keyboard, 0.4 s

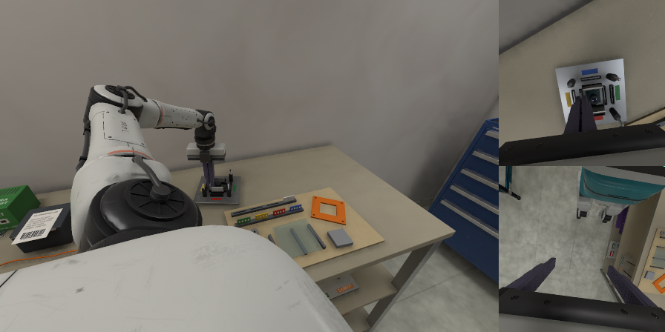R 319 187 -83, 0 100 0, -34 0 94, 128. L -151 503 654, 0 100 0, 100 0 -1, 2. Base. Head 70 33. Camera 1392, 0 54 84, 100 0 0

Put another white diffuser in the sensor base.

L> z7
